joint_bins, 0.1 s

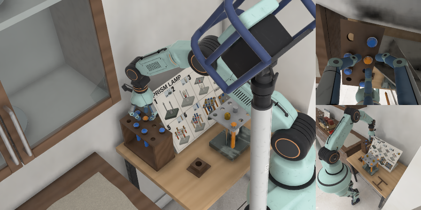R joints -19 47 75 -2 54 123, 576 202 949, 0 -1 -100, -21 -98 0, 39, tips 0 -27 146, 24 14 147, -23 13 146. Torso joints 320. Base. Camera -539 819 2231, 61 -38 -70, -59 -80 -9

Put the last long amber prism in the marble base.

128 129 128 128 127 128 70 128 128 128 128 128 128 128 128 128 128 128 128 128
